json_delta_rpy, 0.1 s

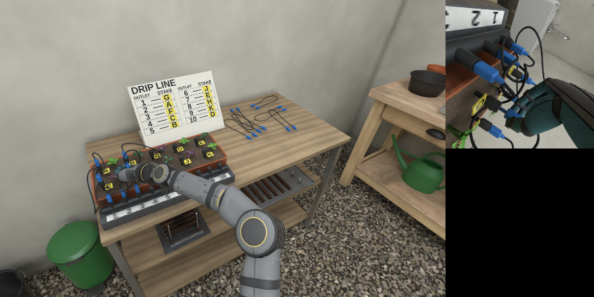R 698 125 985, 94 0 -35, 0 100 0, 7, tips 14 28 105, 18 48 105, 4 49 105. Base. Camera 31 66 1544, 71 -32 -63, -40 -91 0

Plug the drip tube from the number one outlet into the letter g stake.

{"arm": {"position": {"x": 1.1, "y": 0.2, "z": -2.0}, "grip": 0.00}}
